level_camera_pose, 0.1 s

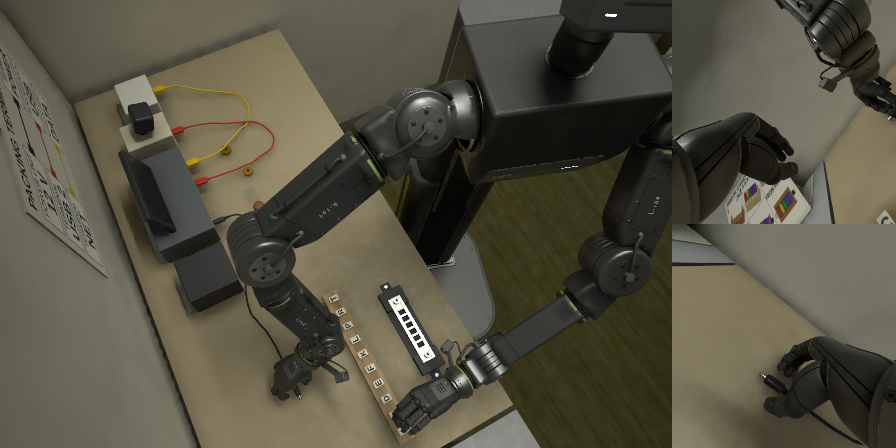R -81 1181 147, 6 99 -11, -88 0 -48, 37, tips 13 14 105, 20 64 105, 5 64 106, -8 34 55, -18 33 50. L 135 1057 75, -56 64 -53, 67 73 17, 9, tips 13 -28 105, 18 -50 106, 3 -50 106, -10 -51 102, -23 -52 92. Base. Camera 1198, 1 91 42, 100 -1 0
R480795287506599489412500452037t500500500i500500500m500500500r500500500l500500500 L534764269444564447567573517009t500500500i500500500m500500500r500500500l500500500 B500500500

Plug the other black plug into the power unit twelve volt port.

Ri500501500l500500499
